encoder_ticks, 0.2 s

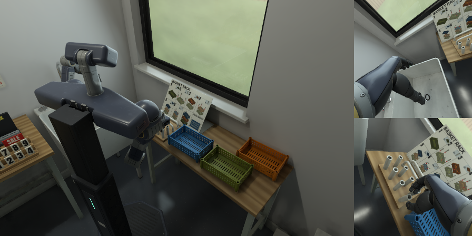R joints -78 25 67 93 -18 -66 -10, 480 -9 111, 0 0 -100, 96 29 0, 31, tips 15 24 125, 24 69 126, 6 70 125, -10 40 66, -21 39 59. L joints 75 58 -27 107 61 -115 -5, 380 444 400, 0 0 -100, -100 0 0, 96, tips 15 12 123, 21 -106 124, 4 -106 125, -13 -107 122, -28 -104 102. Torso joints 650. Base. Camera -513 -695 1138, 68 39 -62, 48 -88 -3
1157,2337,2815,3111,1845,1296,1931,31,15,24,125,24,69,126,6,70,125,-10,40,66,-21,39,59,2905,2713,1746,3268,2740,735,1990,96,15,12,123,21,-106,124,4,-106,125,-13,-107,122,-28,-104,102,650,0,0,2048

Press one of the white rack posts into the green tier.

1151,2316,2821,3079,1859,1338,1945,31,15,24,125,24,69,126,6,69,125,-10,41,65,-21,39,59,2905,2713,1746,3268,2740,735,1990,96,15,12,123,21,-106,124,4,-106,125,-13,-107,122,-28,-104,102,650,0,0,2048
